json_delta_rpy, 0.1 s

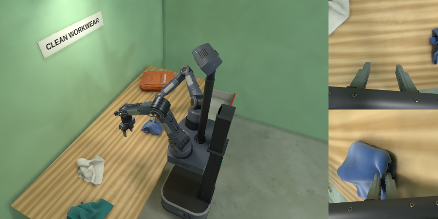R 426 -132 831, -3 65 -76, 4 -76 -65, 9. L 430 234 1062, 8 -2 -100, -20 -98 0, 50. Base. Camera -221 1013 2184, 32 -66 -68, -91 -42 -1

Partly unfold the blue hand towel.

{"right": {"position": {"x": 0.1, "y": 0.9, "z": 1.4}, "grip": 0.27}}
